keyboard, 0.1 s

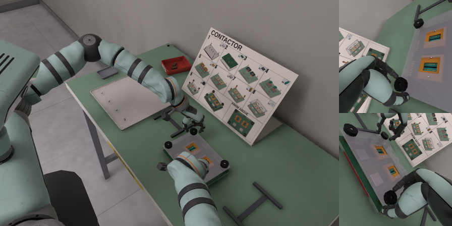R 88 727 439, 0 100 -1, 62 1 79, 23, tips 13 15 105, 13 64 105, 5 37 62. L 88 727 645, 0 100 -1, -100 0 8, 22, tips 12 -15 104, 13 -64 105, 6 -36 62. Base. Camera 1647, 0 70 71, 100 0 0

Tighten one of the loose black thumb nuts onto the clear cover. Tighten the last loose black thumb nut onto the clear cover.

R> f1 s1 q9 L> a1 q9
